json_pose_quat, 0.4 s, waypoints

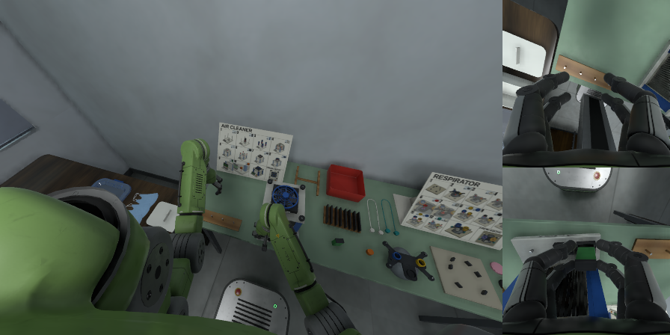R 361 37 91, 6 5 -100, -9 99 5, 29, tips 18 -22 147, 18 22 147, -18 22 147, -18 -25 148. L 438 323 209, 0 0 -100, 37 -93 0, 51, tips 18 33 147, 18 -33 147, -18 -33 147, -18 33 146. Base. Head 17 52. Camera 105 24 887, 59 18 -79, 30 -96 0
{"right": {"position": [0.361, 0.037, 0.091], "rotation": [0.033, -0.044, 0.998, 0.026], "gripper": 0.029, "thumb": [0.018, -0.022, 0.147], "index": [0.018, 0.022, 0.147], "middle": [-0.018, 0.022, 0.147], "ring": [-0.018, -0.025, 0.148]}, "left": {"position": [0.438, 0.323, 0.209], "rotation": [0.001, -0.982, -0.191, 0.000], "gripper": 0.051, "thumb": [0.018, 0.033, 0.147], "index": [0.018, -0.033, 0.147], "middle": [-0.018, -0.033, 0.147], "ring": [-0.018, 0.033, 0.146]}, "base": [0.000, 0.000, 0.000], "head": [0.300, 0.901]}

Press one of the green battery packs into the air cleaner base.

{"right": {"position": [0.355, 0.037, 0.093], "rotation": [0.083, -0.041, 0.995, 0.033], "thumb": [0.018, -0.022, 0.146], "middle": [-0.018, 0.002, 0.140], "ring": [-0.018, -0.004, 0.141]}, "left": {"position": [0.437, 0.322, 0.209], "rotation": [0.001, -0.982, -0.191, -0.001], "ring": [-0.018, 0.034, 0.147]}}
